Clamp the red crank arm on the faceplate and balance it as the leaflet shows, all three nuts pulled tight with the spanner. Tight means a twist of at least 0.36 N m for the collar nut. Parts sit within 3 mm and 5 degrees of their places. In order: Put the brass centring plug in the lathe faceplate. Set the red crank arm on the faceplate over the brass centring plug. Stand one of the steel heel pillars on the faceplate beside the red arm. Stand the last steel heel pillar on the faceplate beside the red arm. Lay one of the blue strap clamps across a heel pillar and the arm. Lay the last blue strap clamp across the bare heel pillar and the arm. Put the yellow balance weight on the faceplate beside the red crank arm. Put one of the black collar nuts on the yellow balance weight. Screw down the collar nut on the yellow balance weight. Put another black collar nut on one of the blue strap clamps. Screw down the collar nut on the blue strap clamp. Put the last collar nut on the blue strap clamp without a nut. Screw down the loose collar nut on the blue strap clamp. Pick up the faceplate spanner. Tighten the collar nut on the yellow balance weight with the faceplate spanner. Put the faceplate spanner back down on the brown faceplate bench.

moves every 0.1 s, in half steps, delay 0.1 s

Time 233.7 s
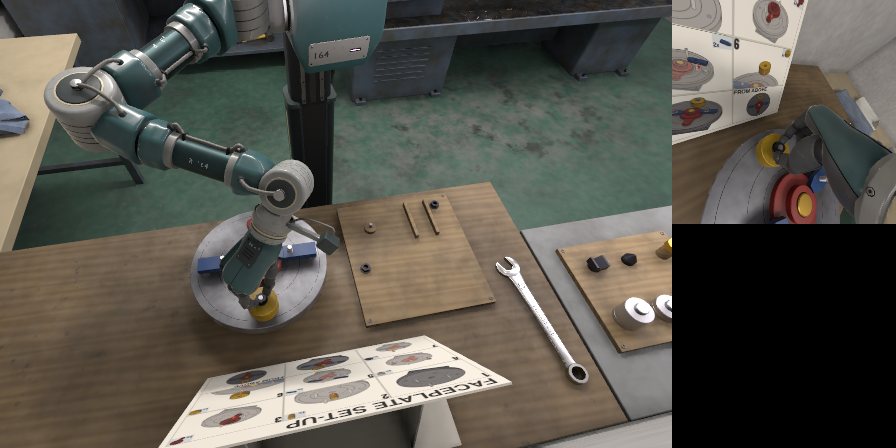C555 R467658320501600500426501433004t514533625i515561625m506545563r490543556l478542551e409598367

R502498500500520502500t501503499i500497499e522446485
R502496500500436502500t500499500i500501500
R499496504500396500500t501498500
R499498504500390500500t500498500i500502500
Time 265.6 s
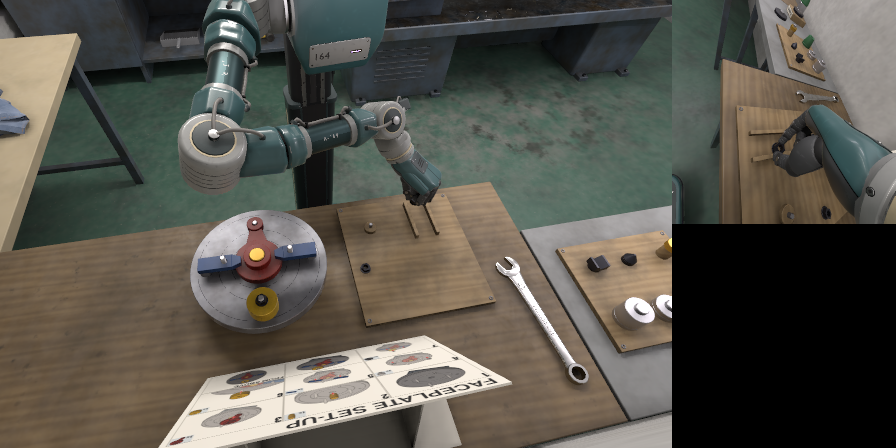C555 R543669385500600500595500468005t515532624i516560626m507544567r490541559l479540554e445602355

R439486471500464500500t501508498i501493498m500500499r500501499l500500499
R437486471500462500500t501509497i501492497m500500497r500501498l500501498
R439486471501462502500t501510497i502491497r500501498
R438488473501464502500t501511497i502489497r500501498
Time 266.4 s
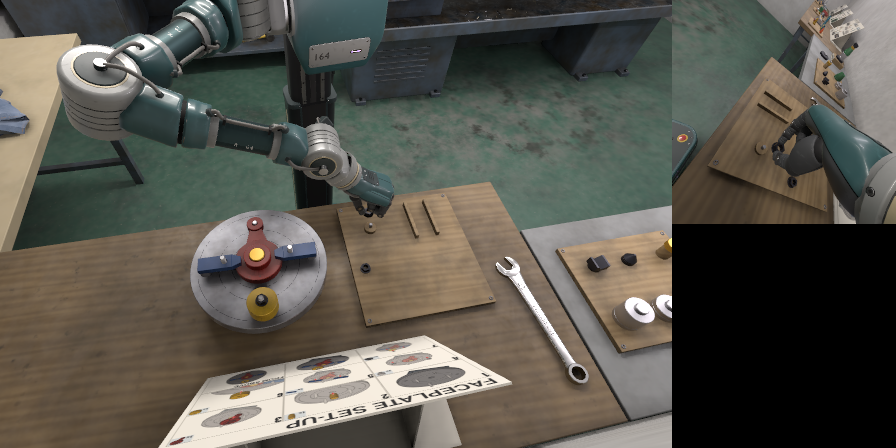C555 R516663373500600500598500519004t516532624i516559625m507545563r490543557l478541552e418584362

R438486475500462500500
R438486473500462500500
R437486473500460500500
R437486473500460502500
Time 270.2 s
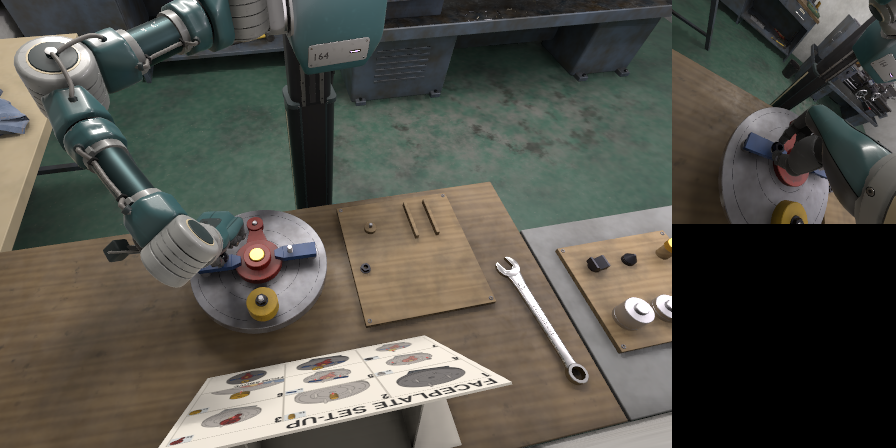C555 R447657340504600503497497600004t517532624i516560626m507544566r490542558l478540554e400588373

Rt499505499m499500501r500500501
Rt499506498
Rt499508498i501494499
Rt499509497i501493498m500501499r500501499l501501499
R501500502500502500500t500510497i501491497m500501498r500501498l500501498
R501500502497510505500t500511497i501490497m500501498r500501497
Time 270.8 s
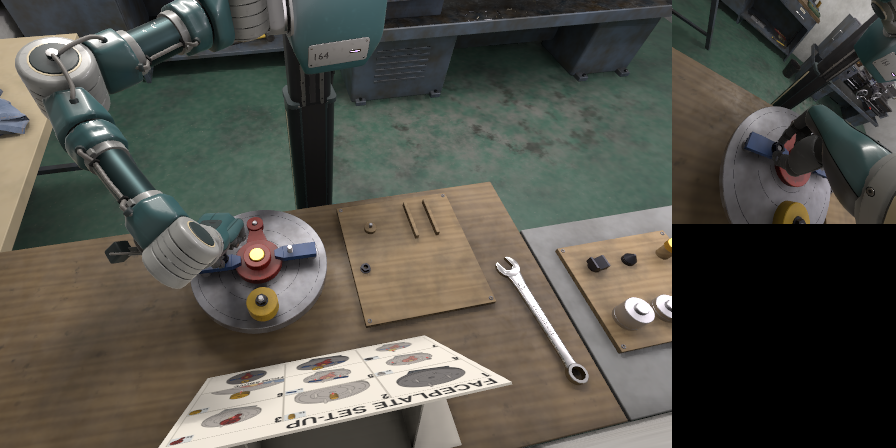C555 R447657340504600503497497600004t516532624i516560625m506545565r490542558l479541553e400589373

R503502503494524509500t500512497m500500498
R501502502494556507500t500510497l500500499e477500519
R501500502498586501500t501511497
R500500502500600500500m500500499
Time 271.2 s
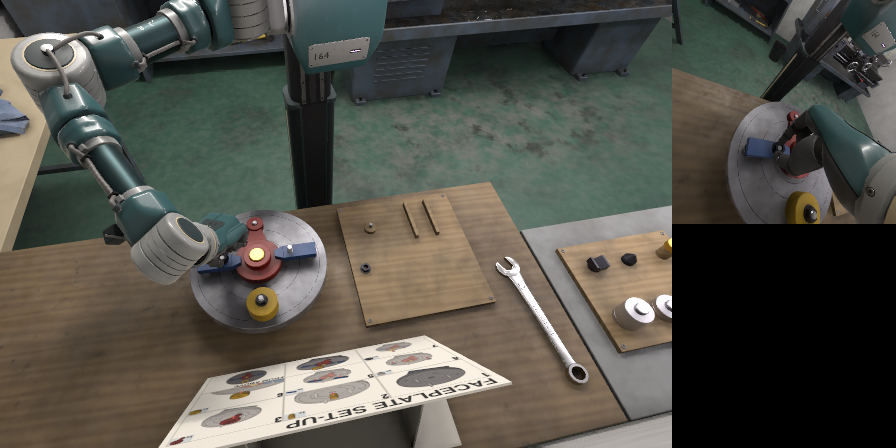C555 R447657340500600500527500596004t515533624i516560626m506545564r490543556l478541551e398588375

R500502502500602498500
R501502502498602500500
R501500502498602500500
R500500502500602498500
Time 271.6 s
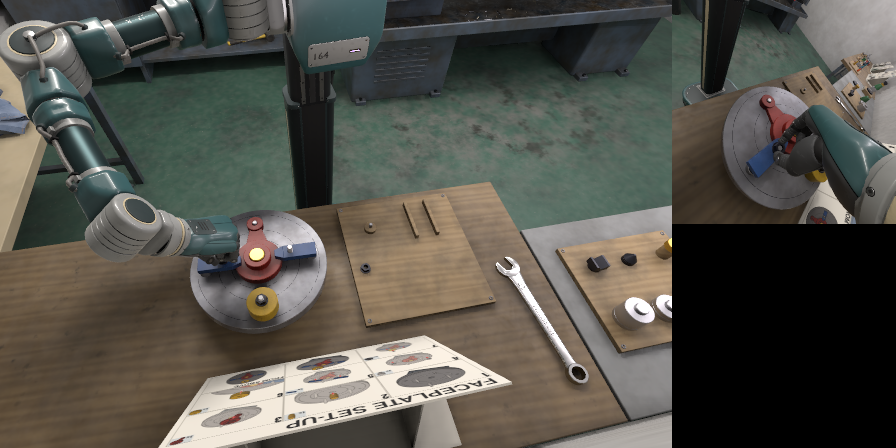C555 R447657340499600500585501552004t514532624i516560626m506545563r490543556l478541551e386591387

R500502502500602498500
R500502502498600500500
R499502504498596500500
R501500504498586500500
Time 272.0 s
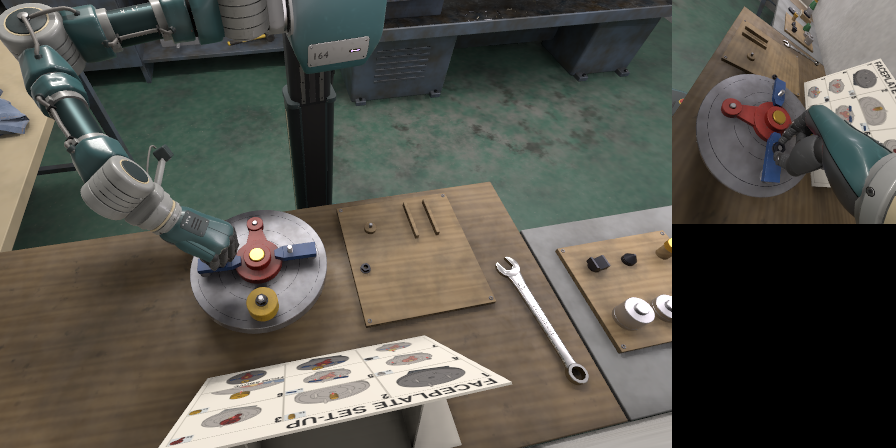C555 R447658340500600500598500480004t514533624i516560626m506545563r490543556l478541551e376592403

R501500502500578500500
R501502502500574500500t504511497e489506530
R501502504500574500500
R501502504500574502500
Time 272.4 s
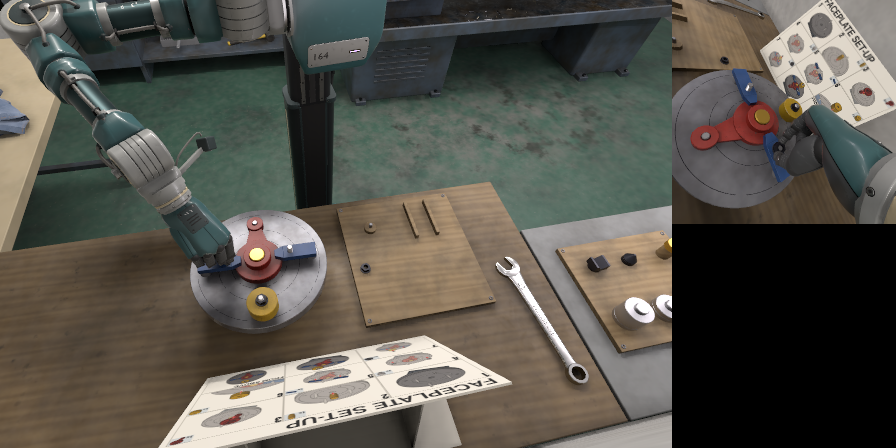C555 R447658340500600500571500430004t514533624i515560626m506545563r490543556l478541551e373593412

R501502504500574502500
R501502502500578502500
R501502502500584500500
R501502502500592500500
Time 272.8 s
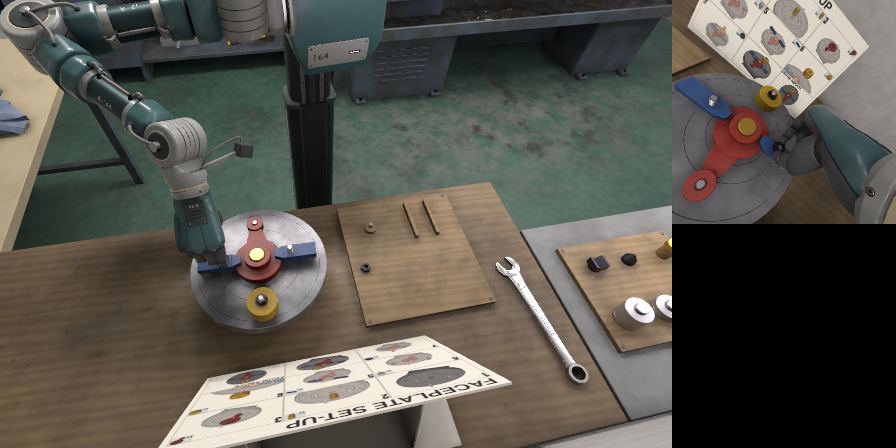C555 R447658340500600501522501402004t515533624i515560626m506545563r490543556l478541551e373593411

R501502502500598502500
R503502503500602502500
R503502503500602502500
R502502500501602502500
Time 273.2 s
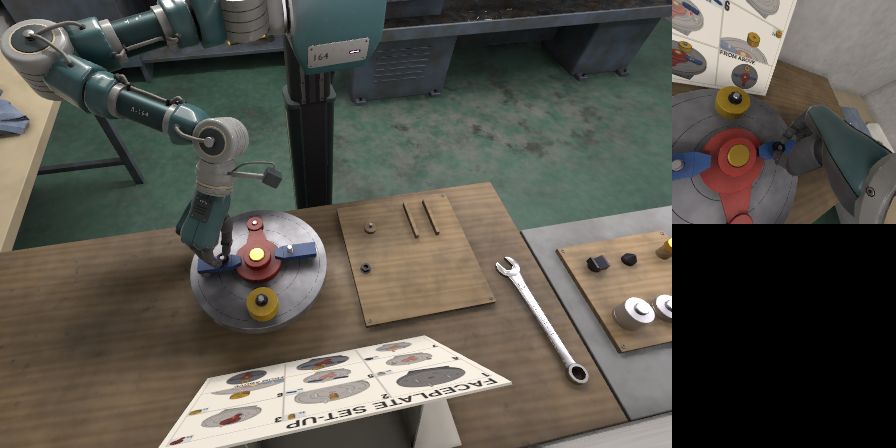C555 R447658340502600499444500417004t515533624i515560626m506545563r490543556l478541551e384595390

R501502502501598502500t502509497i502490497
R501500502501532502500t501504499i501496499e527464465
R501500502501448502500t501500500i500501500
R501498504500400500500t501499500
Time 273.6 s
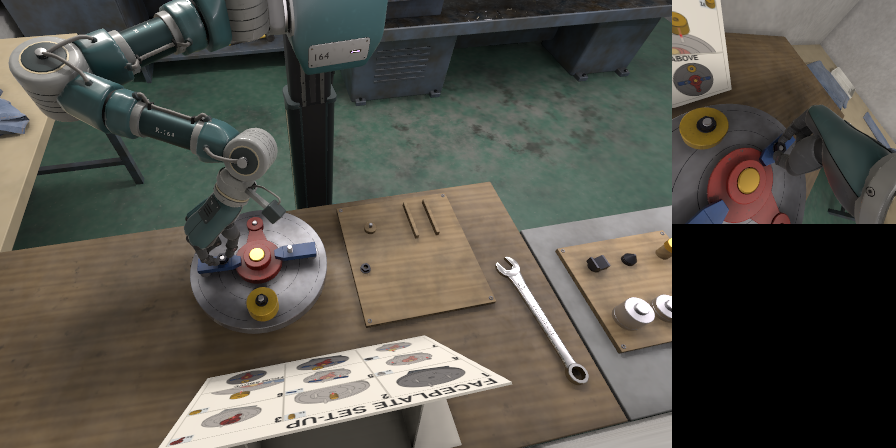C555 R447658339501600500422500438005t515533624i516561626m506545563r490543556l478541551e391593381

R501498506500388500500t500498500i499502500
R501498502500390500500t499498500
R502498500498396500500t499496500i500503499m500500501
R502498500498404500500t500496500i500505499m500500502r500498504l501499504
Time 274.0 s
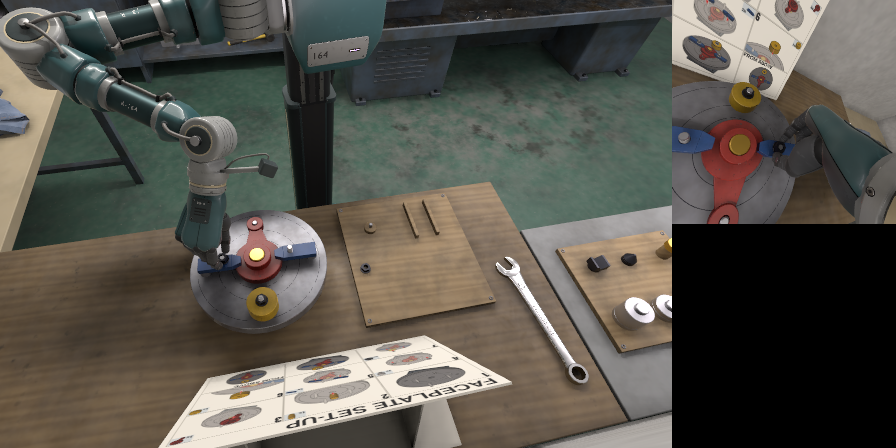C555 R447658340500600501500501400009t515530624i515564626m506545563r490543556l478541551e376592404

R501498502498414500500i500504499m500499507r500499504l500499503
R501496502499420498500i500502500m500499505r500499507l501499506e484508543
R500496500499424498500i500499500m500498505r500499505
R500496500499426498500m500499504r500499505l501499504
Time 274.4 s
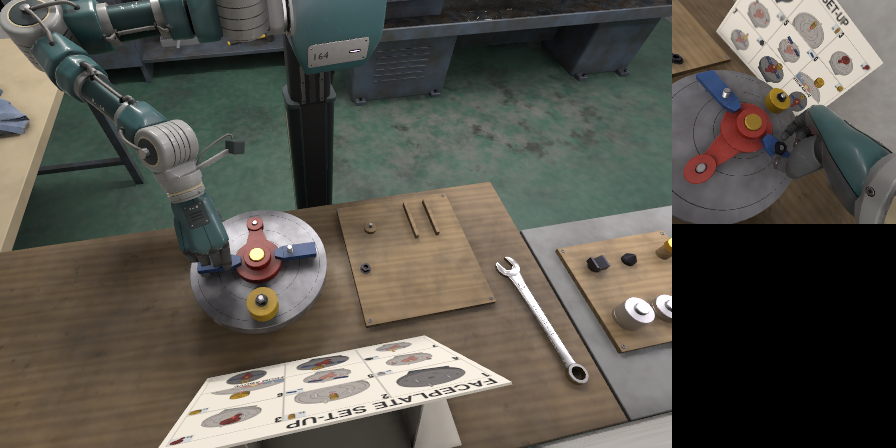C555 R447658340499600501552501414014t515527624i515569625m506543569r490541562l478540556e373593412

R500498500499428498500r500500502l500500502
R502498500500426500500m500500502r500500501l500500501
R501498502500422500500m500501502r500500501l500500501
R501498502499420498500e516492457
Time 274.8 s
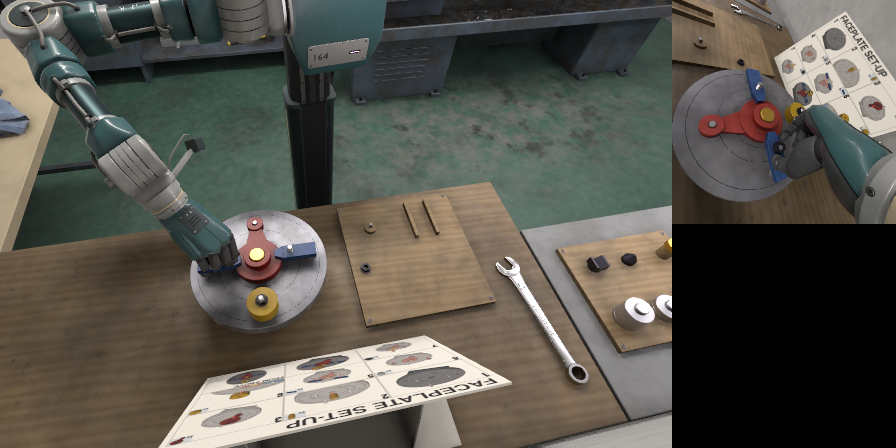C555 R447658340499600500589501454013t515527624i515568625m506542572r490540565l479540559e373593411

R501498502500410500500
R503498503500396500500m500501501
R503500503500388500500
R501500502500388500500
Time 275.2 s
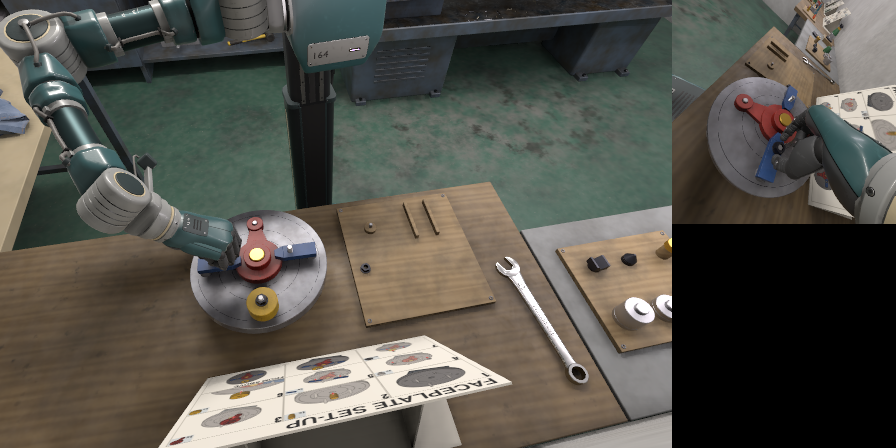C555 R447658340500600500597500523013t515527624i515568625m506543574r490540566l479539560e379592398

R501498502500388500500
R501498504500388502500t500501500i500499500
R501500504500388502500t500504500i500495500
R501502502500390502500
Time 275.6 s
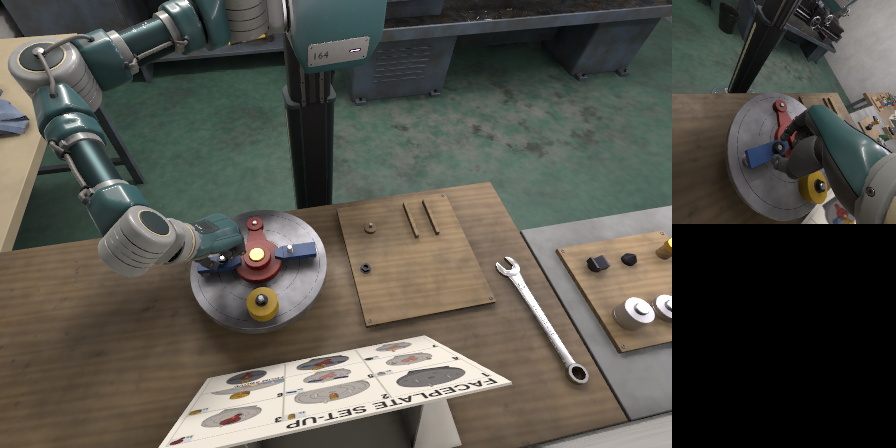C555 R447658340502600500539500592012t515528624i515566625m506544574r490540566l479539560e394594379

R501502502501424504500t500504500i500495500
R500500502501470504500t500503500i501495500
Rt500503500i500499500
Rt500504500
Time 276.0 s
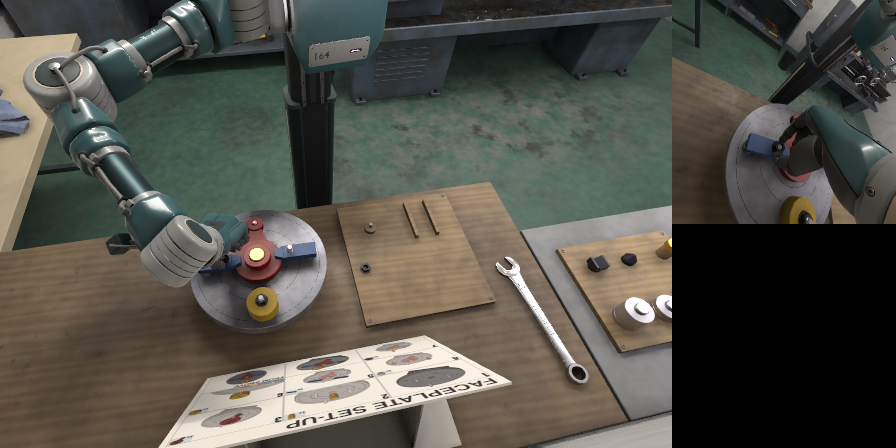C555 R447658340501600501506499600006t515531624i515562626m506544574r490540566l479539560e399595374

R501500502498502501500t501503499i501495498
R503500503498534501500t501506498i501491497m500500498r500500498l500500498
R501500504500574500500i501491498m500500497r500500497
R499500504500596500500t501506498m500500497l501500497
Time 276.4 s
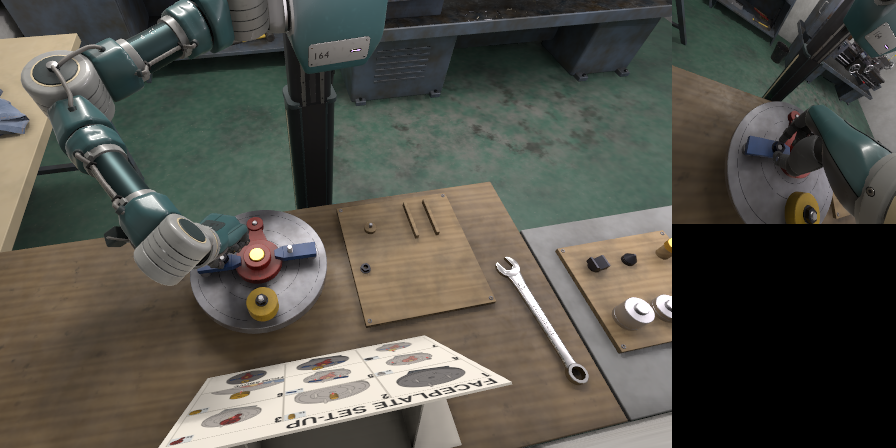C555 R447658340500600500524500597005t515532624i516561625m507544573r490540565l479539559e397595375

R500500502500600500500t501508498i501491498m500500497r500500497
R501500502498602500500t503509497i502490497m500500497r500500497l501501498e444490565
R500500502498602500500t503511497m500500497r500500497l500500498
R500500502499602498500
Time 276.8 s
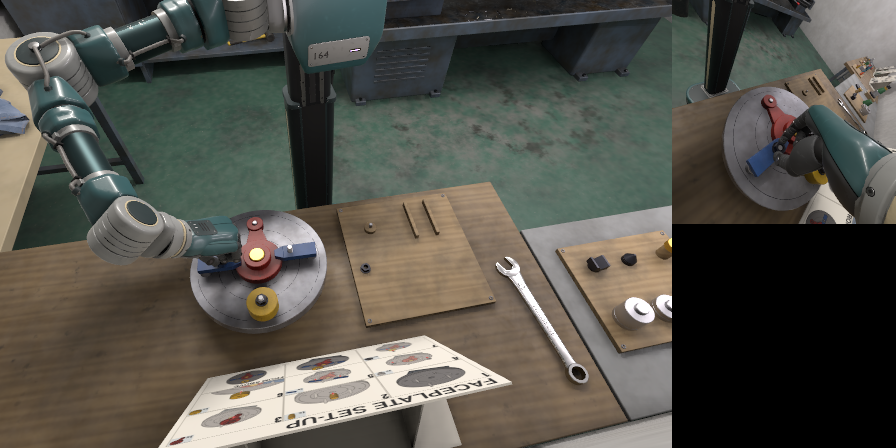C555 R447658340499600500588501547004t515532624i516560625m507544569r490540561l479540555e384594391

R499500504500602498500i501489496m500500497r500500497l500500498
R499500504500600500500
R501500504498596500500m500500497r500501497l500501498
R501500504498586500500
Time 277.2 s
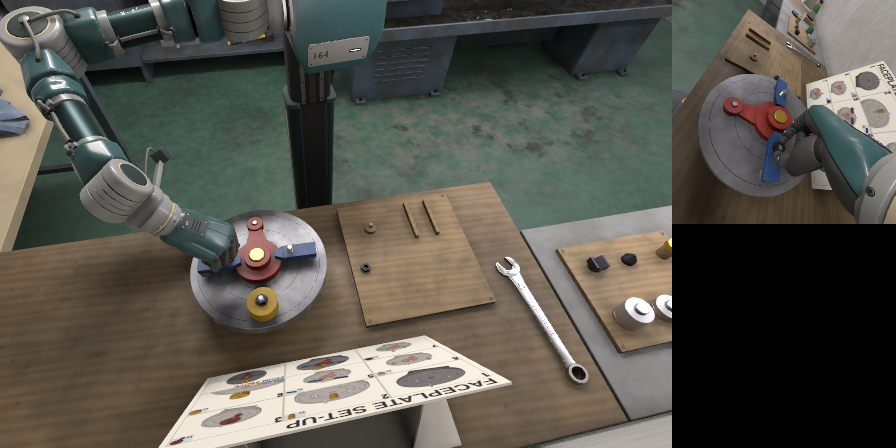C555 R447658340500600501599500483004t515533624i516560625m507544566r491540559l479540553e377593403

R501500504498578500500i502489497m500500497l500501498
R501500504500572500500m500501498r499501499
R503500505500570502500
R503500505500570502500
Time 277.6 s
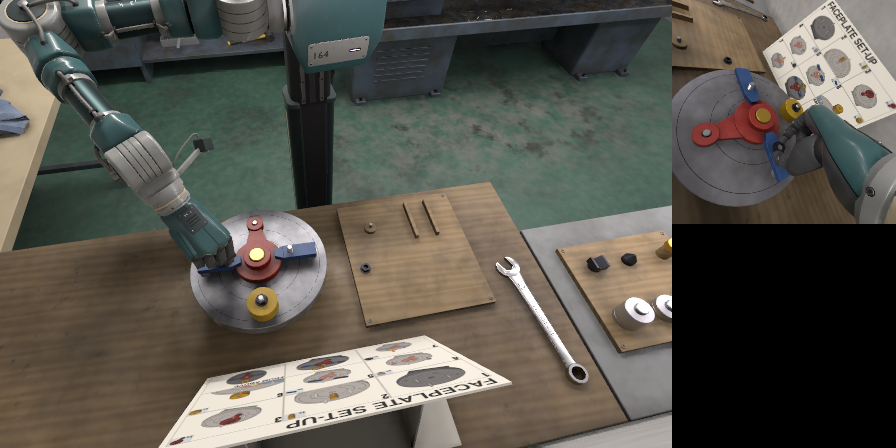C555 R447658340500600501569500428004t515533624i516561625m507545563r490542557l478541551e373591412

R503500505500570500500r500502499l500501499
R503500505500574500500
R503500505500580502500
R503500505500588502500
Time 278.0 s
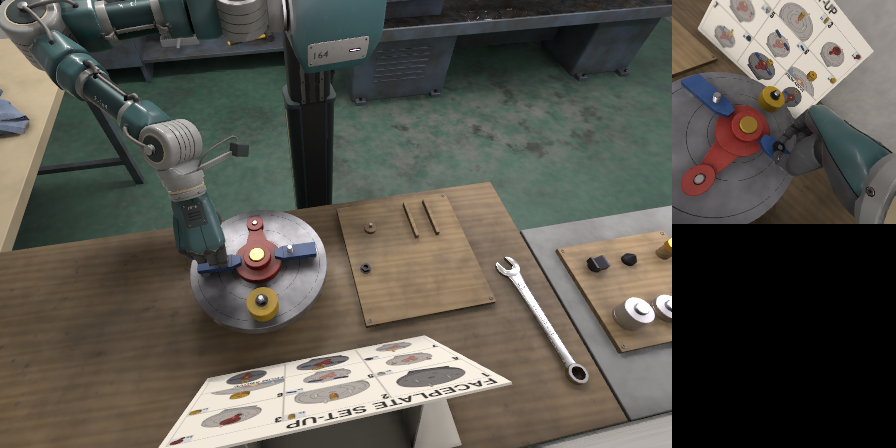C555 R447658340501600501520501402004t515533624i516561626m507545563r490543556l478542551e374592409

R503500503500596502500e532514425
R503500503500600502500
R503500503500602502500e555510406
R503500503501602502500
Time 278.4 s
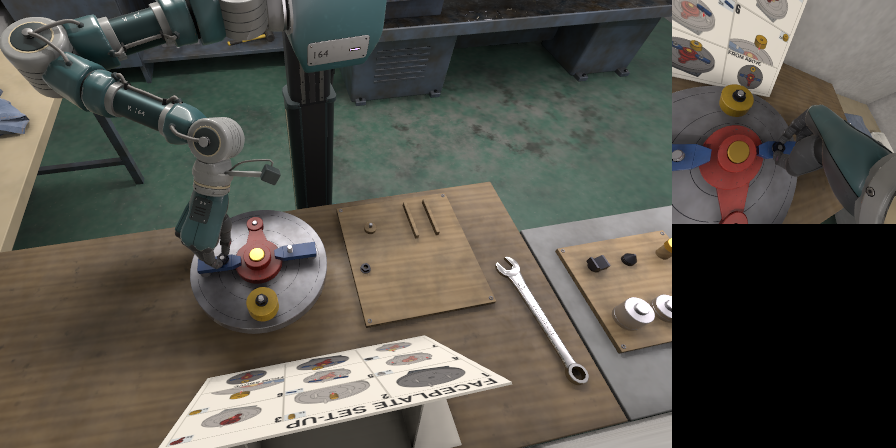C555 R447658340502600500450501414004t515533624i516560626m507545563r490543556l478542550e383595392

R503500503501602502500
R503500503501562502500t502506498i501494498
R503498503501478502500t500501500i500499500
R501498502500414502500t501499500i500501500
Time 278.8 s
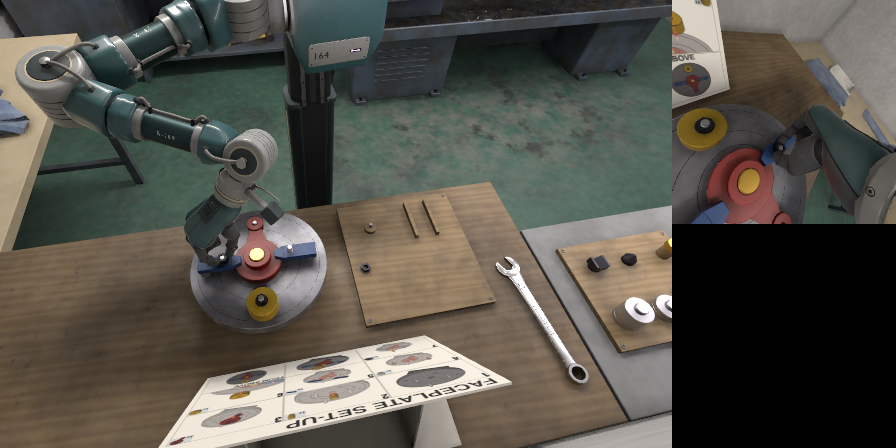C555 R447658340501600500418501442005t514533624i516561626m507545563r490543556l478542550e391597382

R501498504498392501500t501498500i500501500
R501498504500388500500t500498500i500502500
R503498503500390500500t500498500i500502500
R503498503498396500500t500496500i500504499m500500502r500499502l500499501
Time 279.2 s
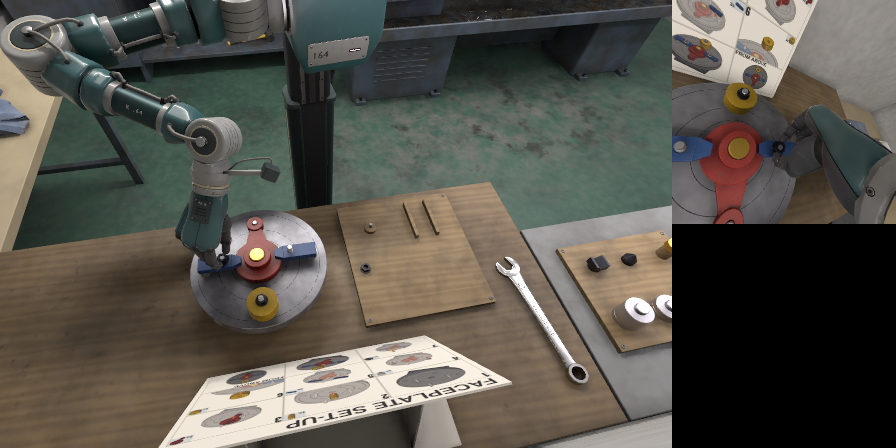C555 R447658340500600501493501400009t515530624i516564626m507545563r490543556l478542550e377593403

R501498502498410500500i499505499m500499506r500498506l501498505
R500498502499420498500i499503500r500498504l500498504
R502498500499424498500m499500506r500497504l501498505
R502498500499428498500i500499500r500498504l500500503
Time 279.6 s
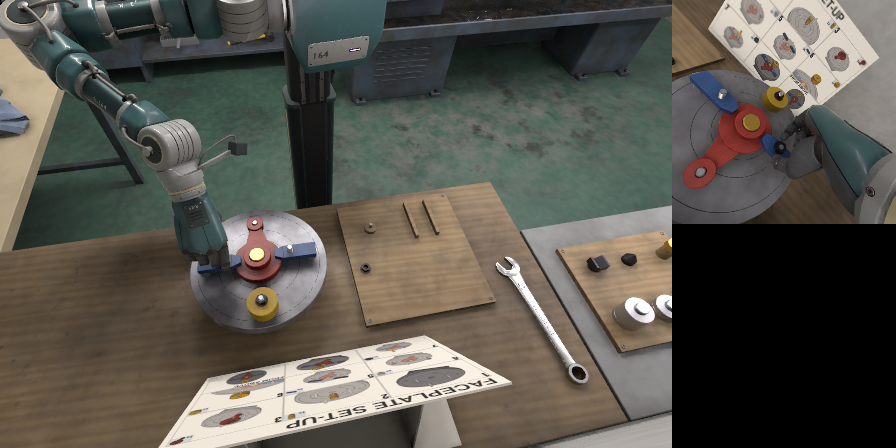C555 R447658340499600501547501412014t515527624i515569625m507544568r490541560l478540555e373592411

R500498500500430500500m500500502l500500503
R500498500500430500500m500500502l500500502
R501498502500426498500m500500502r500500502
R503498503500422498500m500500502l501500501
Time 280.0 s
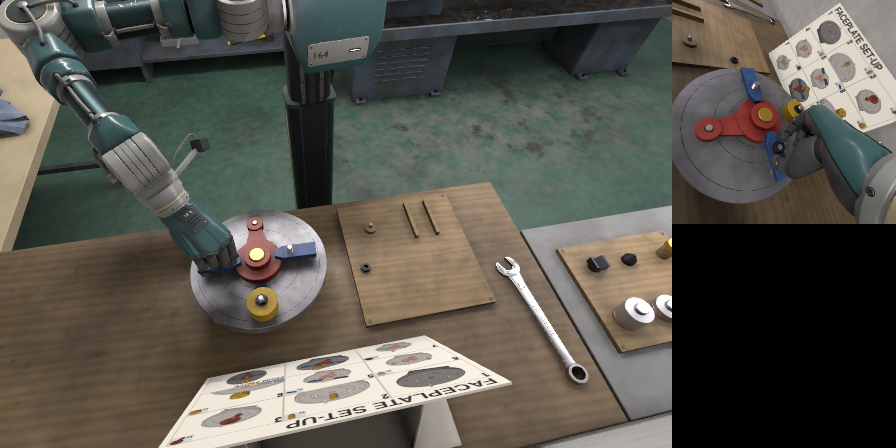C555 R447658340499600500585501448014t515527624i515568625m506544572r490539564l478539558e373591411

R503498503498414500500m500500502r500501501l501500501
R503498503498402500500r500501501e530508433
R503498503500392500500
R503498503500388500500m500500501e551508413
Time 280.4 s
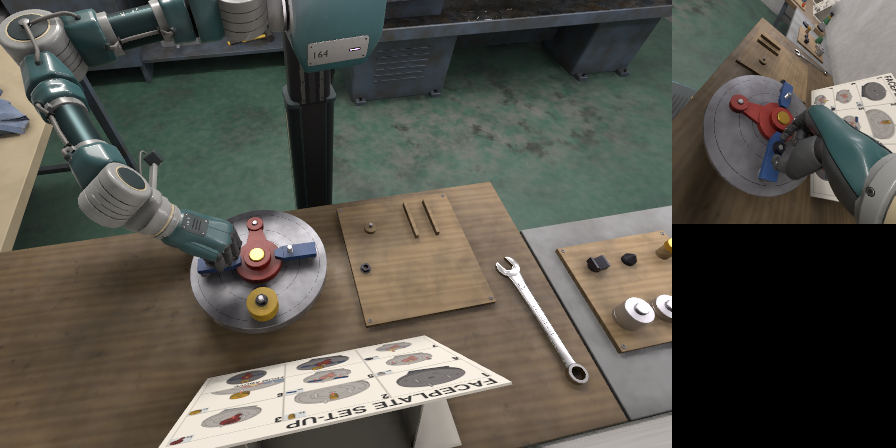C555 R447658340500600499599500513014t515527624i515568625m506544574r490540566l479539559e377593401

R503500503502388500500
R501498502500388502500
R501500504500388502500t500503500i500496500e561504430
R499500504500388502500t500504500
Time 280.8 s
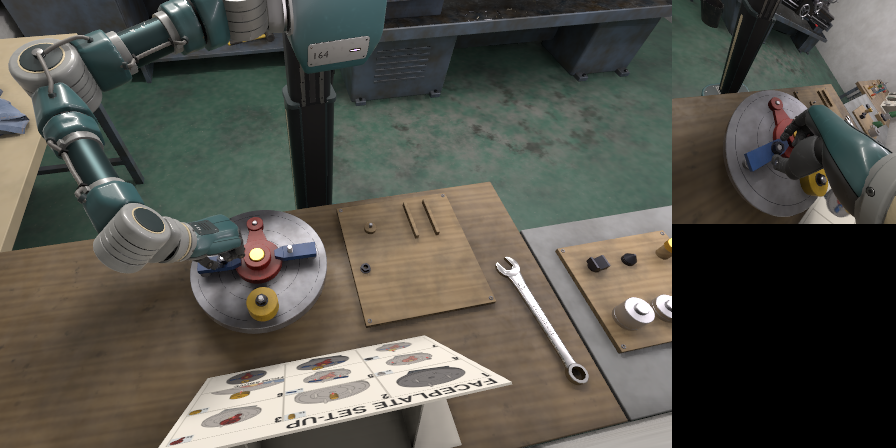C555 R447658340501600499557500582014t515527624i515568625m506544574r490540566l479539559e389595384

R500500502500404502500i500496500
R500502502499448504500t500503500i500495500
R500500502499484504500t500503500
Ri500499500
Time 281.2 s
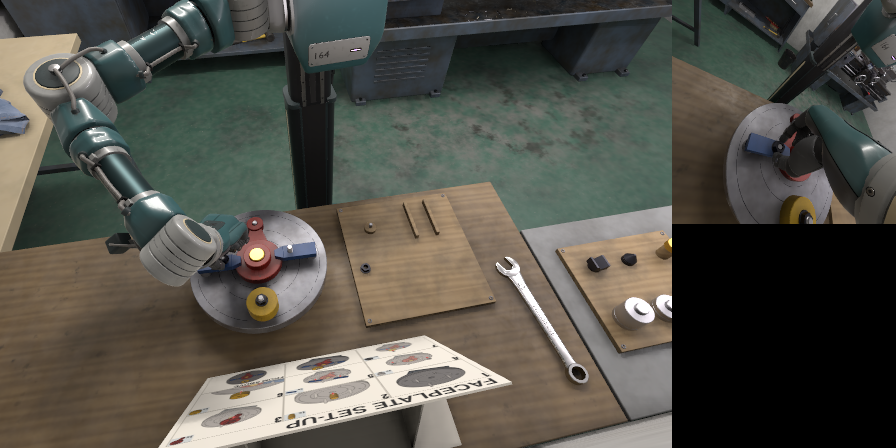C555 R447658340501600500506500600007t515531624i515563626m506544574r490540566l479539559e398596375

Rt500499500i500497499
R501500502t501504499i501493498m500500499r500500499l500500499
R501500502500504500500t501508498i502488497m500500497r500500497l500500497
R501500502500538500500i502489497e485498513
R501498502500582500500t501508498m500500497r500500497l501500497
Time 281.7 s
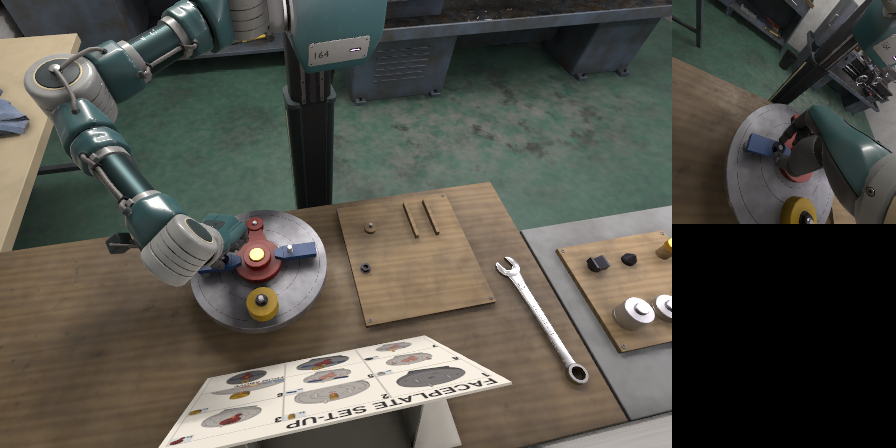C555 R447658340500600500507500600006t515532624i515561625m506544573r490540565l479539558e398596375

R500498502500606500500t501510497i501489496m500500497r500500497l501501498
R500500502500612500500m500500497r500500497l501501498e439494566
R501500502498612500500m500500497r500500497l500500498
R501498502498612500500m500500497r500500497l500500498
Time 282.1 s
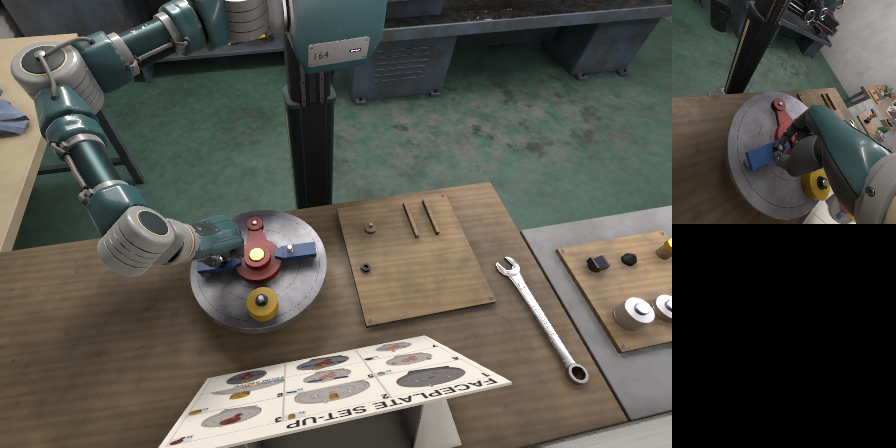C555 R447658340500600500569500572005t515532624i515561625m506544569r490540561l479540555e388595384

R499498504500614500500
R500500502500612500500m500500497r500501498l500501498
R501500502499602498500
R501500504498590500500t502509498m500500497r499501498
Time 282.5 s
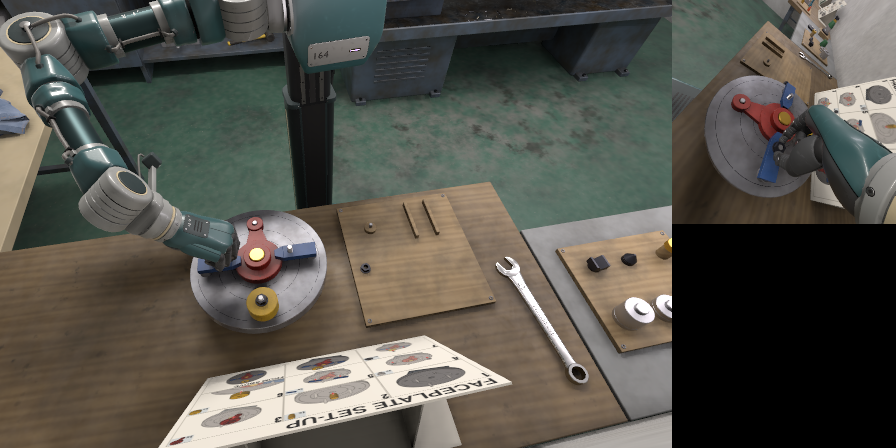C555 R447658340499600501599501488005t515532624i515561625m507544566r491541558l479541552e376593405

R501500504498582500500
R501500504498576500500m500501498r499501499l500501499
R501500504500572500500
R501500504500570500500
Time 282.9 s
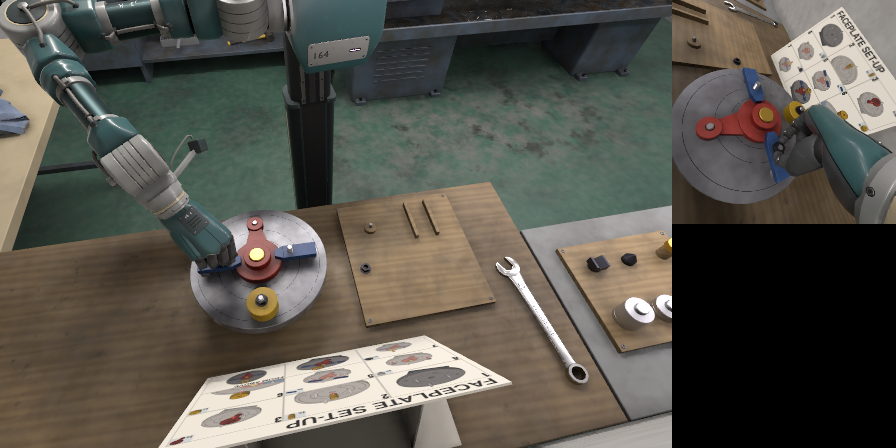C555 R447658340500600500579500439005t515533624i515561625m507545563r490541557l478541551e373591411

R503500505500572500500r500502499
R503500505500574502500
R503500505500576502500
R503500505498584501500
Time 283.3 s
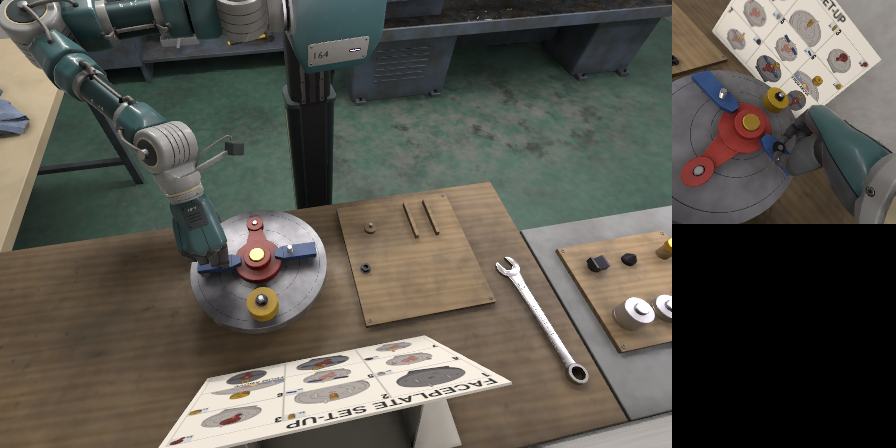C555 R447658340500600501531501405005t515533624i515561625m507545563r490543556l478542551e374592409

R503500505498594501500
R503500503500604500500e543514411
R503500503500610500500
R503500503500612502500
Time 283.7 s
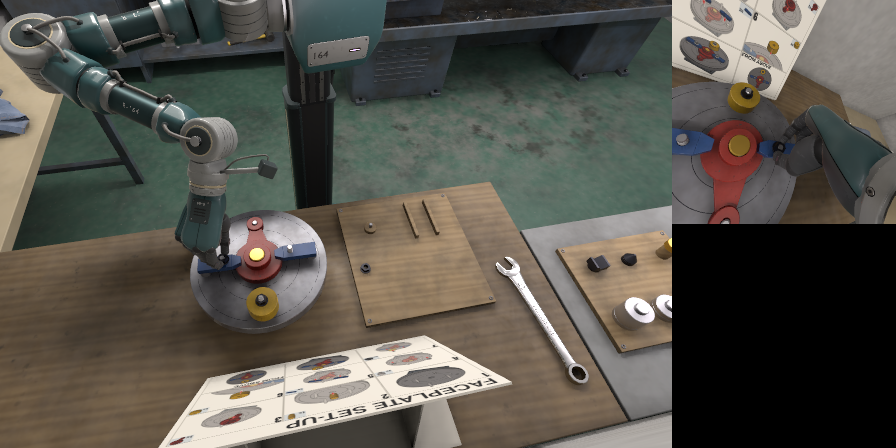C555 R447658340501600500470501405005t515533624i515561625m507545563r490543556l478542551e379595398

R503500503501610502500i502490497e572516412
R503498503501554502500t501504499i501495499
R503496503501466502500t501500500i500501500
R501496506500408502500t501499500
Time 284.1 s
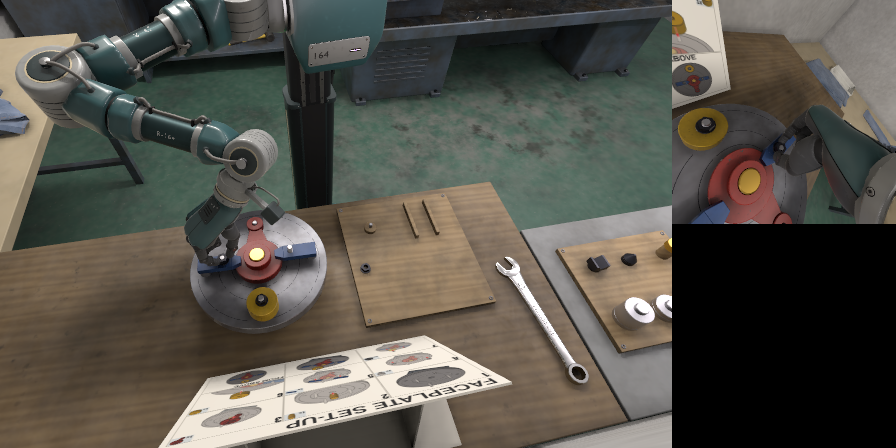C555 R447658339501600500417501444005t514532624i516561625m507545563r490543556l478542551e391597382

R499498506500390502500t501498500i500502500
R501498504500388500500t500497500i500502500
R503498503500390500500t500496500i500503500
R503498503499400498500
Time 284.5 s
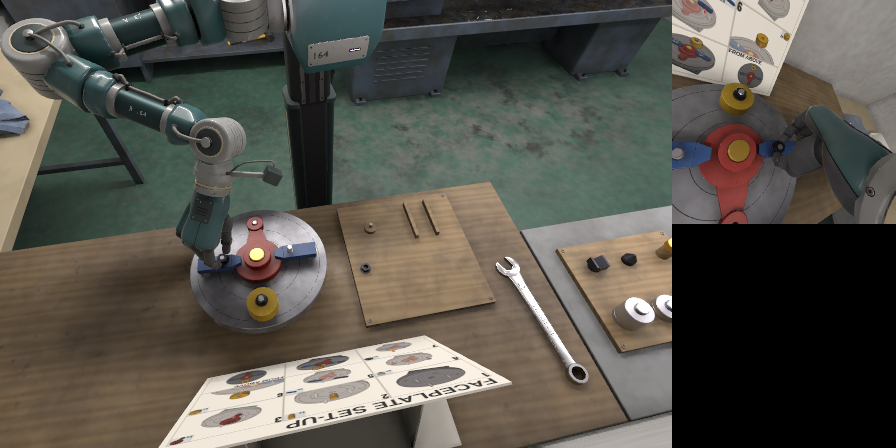C555 R447658340500600501477501403009t515530624i516564625m507545563r490543556l478542551e379594399

R501500502499412498500
R501498502499422498500t500499500m500499505r500498504l500498504
R500498500499426498500i500501500m500498507l500499503
R500498500500428498500m500498507r500498507l501498506
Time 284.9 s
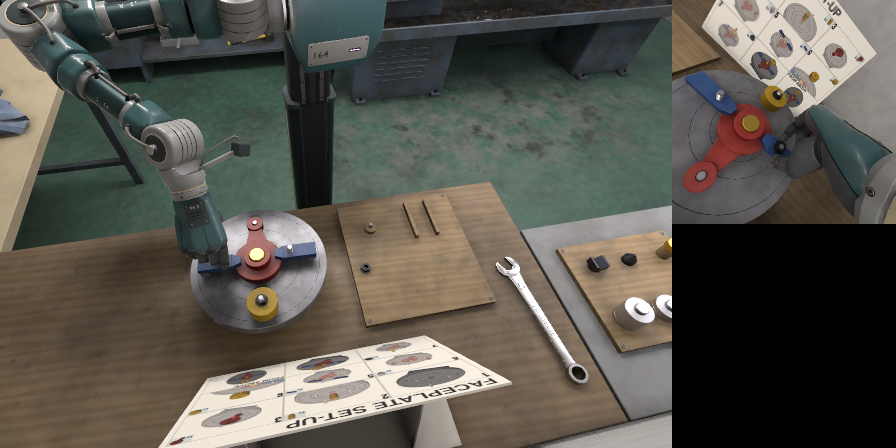C555 R447658340499600501543501410013t515527624i515566625m507545564r490543557l478541552e373591412

R500498500500430500500t500499500m500500504r500500504l500500503
R502498500498430500500m499501503r500500504l500500503
R501500502500426498500m500500502l500500502
R503498503500420498500m500500502r500500502
